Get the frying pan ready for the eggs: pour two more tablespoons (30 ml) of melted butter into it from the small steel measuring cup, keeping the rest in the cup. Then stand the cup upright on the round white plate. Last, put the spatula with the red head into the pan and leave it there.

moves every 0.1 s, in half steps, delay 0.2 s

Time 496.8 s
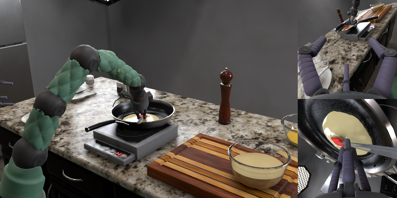C520 R486667647504585552494553415019e442572550 L335635646600507504505486401102e269581570

hold
hold
R499496498
hold
hold
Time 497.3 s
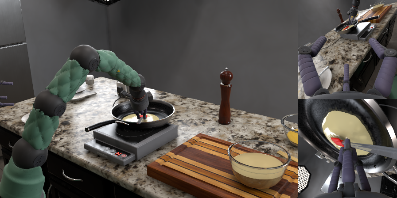C520 R486667647505585553494553415019e442572550 L335635646600507504505486401102e269582571

hold
R499496498500500500521
hold
hold
hold
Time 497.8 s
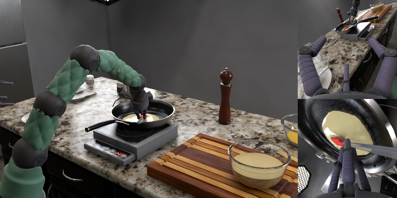C520 R486667648504585553494553415019e442572550 L335635646600507504505486401102e269582571

hold
hold
hold
hold
R498494496
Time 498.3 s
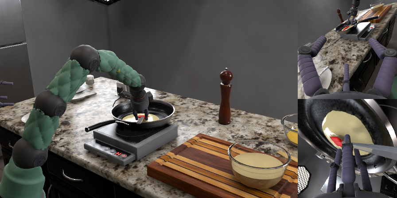C520 R486667648504585552494553415040e442572551 L335635646600507504505486401102e269581571

R496486493
R496472488
R493448481
R490428471500500500504
R483410459
